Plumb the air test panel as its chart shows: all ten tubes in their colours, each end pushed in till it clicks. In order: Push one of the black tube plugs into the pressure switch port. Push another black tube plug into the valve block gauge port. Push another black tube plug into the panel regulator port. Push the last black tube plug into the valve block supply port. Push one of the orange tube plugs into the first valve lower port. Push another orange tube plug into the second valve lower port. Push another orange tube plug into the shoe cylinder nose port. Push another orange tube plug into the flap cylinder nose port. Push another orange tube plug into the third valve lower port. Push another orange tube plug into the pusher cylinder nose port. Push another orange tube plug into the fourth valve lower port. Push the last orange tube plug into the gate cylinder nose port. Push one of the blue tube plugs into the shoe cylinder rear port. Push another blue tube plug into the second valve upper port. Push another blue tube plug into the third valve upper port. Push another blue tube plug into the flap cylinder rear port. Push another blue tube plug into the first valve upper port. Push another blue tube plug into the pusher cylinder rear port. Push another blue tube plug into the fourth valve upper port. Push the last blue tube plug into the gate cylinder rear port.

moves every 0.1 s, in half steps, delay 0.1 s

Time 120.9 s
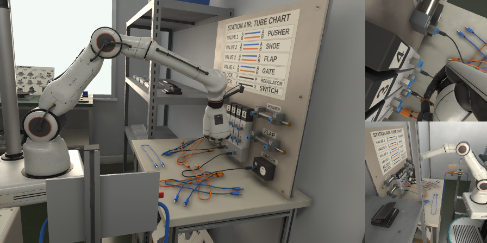C514 R546583527501560580519578441000t525553654i526578657m509564589r486562579l469559572e435491478

hold
hold
hold
R503498501500498500500t501508497i501493496
R507498506501494502500t501509496
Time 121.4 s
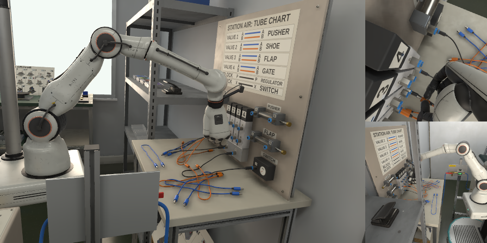C514 R546583527500560580520578441000t525553654i526578657m509564589r486562579l469559572e436491478

R509498507501494502500i501492496
R509498507501494502500t502510495i502491495
R508498505501494502500t502509496i502492496
R508498505500496500500
R503498503
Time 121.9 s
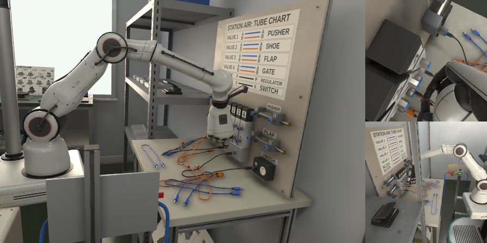C514 R549583529495560580522578442000t525553654i527578657m509564589r486562579l469559572e441495479

hold
R497498499502500499500
hold
hold
R500498500
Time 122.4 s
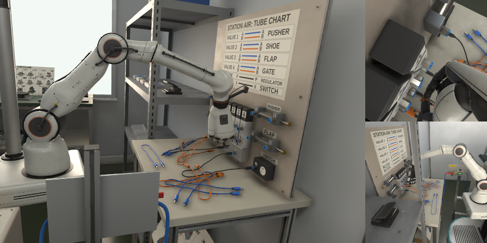C514 R549583529495560580522579443000t525553654i527578657m509564589r486562579l469559572e441495478

R503498501
R504498500
R504498499
R504498499
R503500501
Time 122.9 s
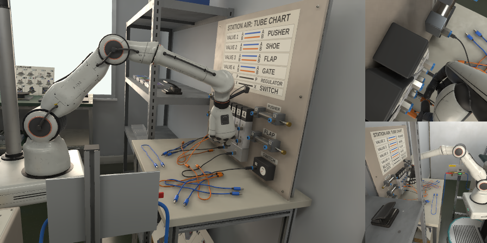C514 R550583529495560580522579443000t525553654i527578657m509564589r486562579l469559572e442495479

R503500501
R503498501
hold
hold
R500498500t503511495i501490494
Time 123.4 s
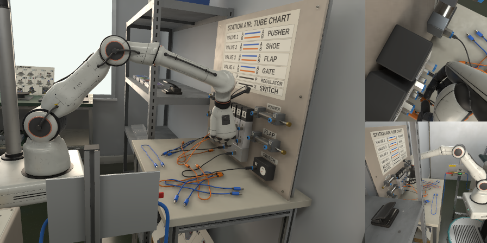C514 R551583530495560580522579443000t525553654i527578657m509564589r486562579l469559572e442496479

Rt503512494i502488493
Rt503515493i502486492
R503496501t504517491i503484490
R506496504t503516492i503485491
R508496505t503517492i503484491
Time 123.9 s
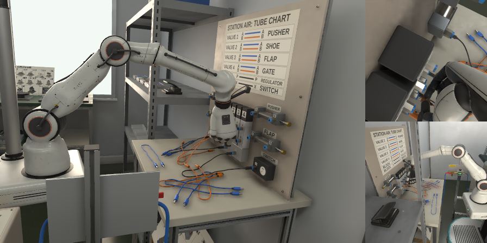C514 R552583530495560580522579443000t525553654i527578657m509564589r486562579l469559572e443497479

R508494505t504519490i504483489
R508494505i503482489
R509492507i501481488
R511496506i504482489
R514496508
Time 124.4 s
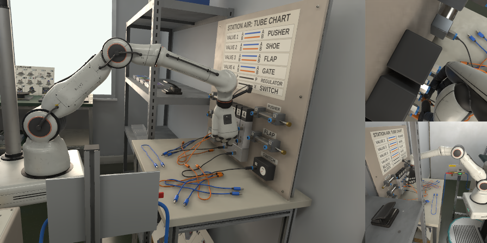C514 R553582531495560580521579442000t524554654i526578657m509564589r486562579l469559572e444498479

R514498508
R511496506t504518490
R511496506
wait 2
R504496505
R499498503
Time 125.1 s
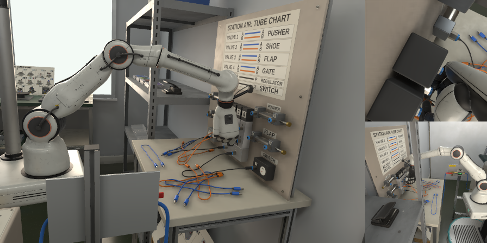C514 R555582531495560580521579442000t522554654i526578657m509564589r486562579l469559572e445499480

R494498500
R491498499
hold
R493498498
hold
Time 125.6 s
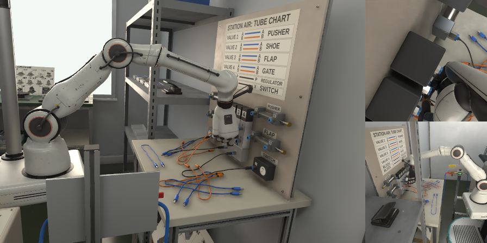C514 R554582531495560580522579443000t524554654i526578657m509564589r486562579l469559572e444498479

hold
hold
R496498500t501509496i502490495
Rt499500500i500499500
R496498501t500499500i500501500
Rt500499500i500502500
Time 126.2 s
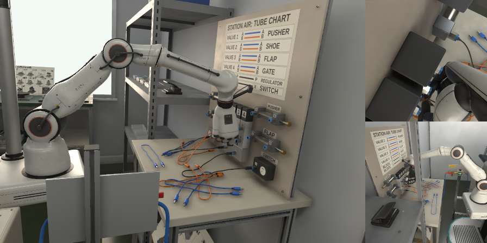C514 R554582531495560580522579443000t524553655i526579657m509564589r486562579l469559572e445498479

R498498501t501498500i500502500
Rt500497500i499502500
R495494493t500491499i498510499m500498506r500498505l501498505
R490488485497498499500t500494500i499510499m500497510l500498505
R482480475497498497500i499506500m500497511r500497509l501498508
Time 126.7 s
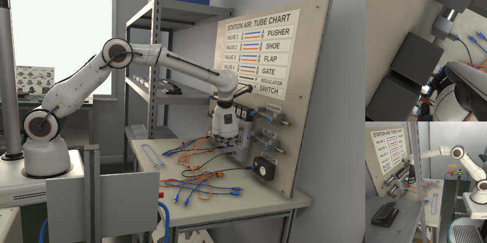C514 R553581530495560580523578442009t524545654i525589656m509562595r486560584l469557576e444497479

R475474469493496492500i500501500m499500509r500499505l501499506
R474464476485490482500i500499500m499501506r500501505l500500504
R474462493477482474500m500500503r500500503l500500502
R474466521473476469500m500500502r500500503l500500502
R470472544471472468500r500499502
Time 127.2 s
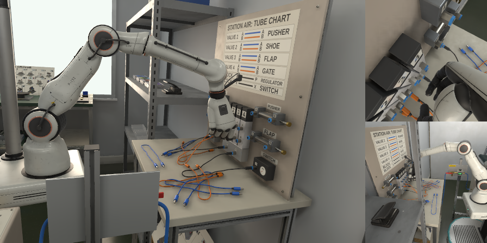C514 R547574526497572569544563436010t524545655i525590657m509561604r486559591l469556583e430487479

R456482564472468470500r500499502l501499501
R441494576475464473500l501499501
R430508580477462479500r500499501
R428518575480464482500t500496500i499502500
R432530573482460481500t500495500i499504500
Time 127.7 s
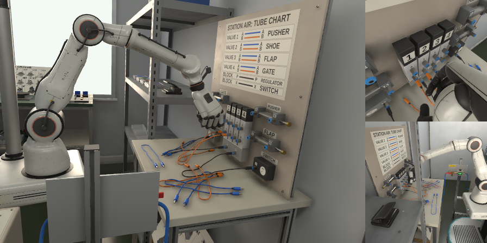C514 R531575544496587549577534446011t524544655i525590657m509561605r486557593l470555584e415480484

R436538574482458481500
R444546571484458480500t500498500i500502500
R447552569485454478500
R445554564488452479500
R442558556489452483500
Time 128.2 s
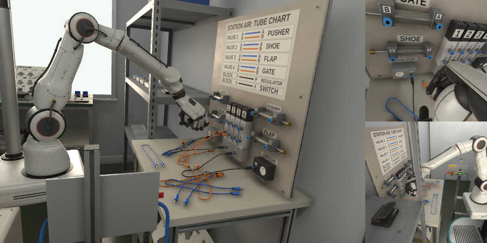C514 R516588563497595532598510481017t524539655i524594657m509561605r486557594l470555584e410479488

R442564550491454486500
R449568545491456488500
R475562535493468492500
R499554526497480497500
R514538514500490500500
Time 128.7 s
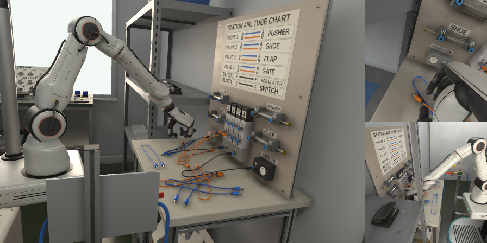C514 R506605574496597522599501516017t524539655i524594657m509561605r486557594l470555584e413483494

R517522504
R513508499
hold
hold
hold
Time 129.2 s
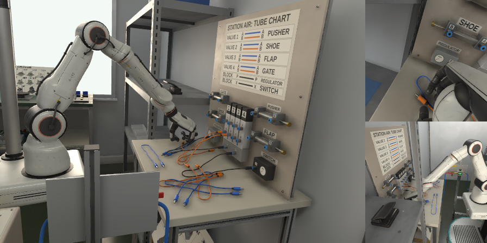C514 R508609575495597523599501517017t524539655i524594657m509561605r486557594l470555584e416484496

hold
hold
R500498496
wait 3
R500498500t500505500i500495500
R501502502t501506498i501495498m500500499r500500499l500500499
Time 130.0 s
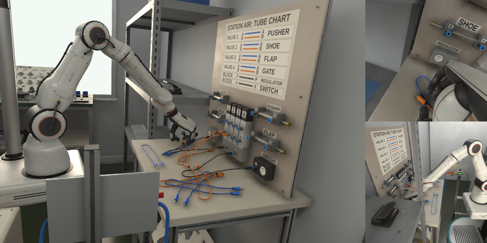C514 R509609575495597523599501517015t524541655i524593657m509561605r486557594l470555584e417484496

R500504504501500497500t500503500i500498500m500500501r500500501l500500501
R500504506t500501499i500497499m500501500r499500500l501500500
R500504504t501506498i501492497m500501497r500501497l501501497
R500504500t500498500i500499500m500500501r500501500l501500500
R497502499t500503499i500496499m500500499r500500499l500500499
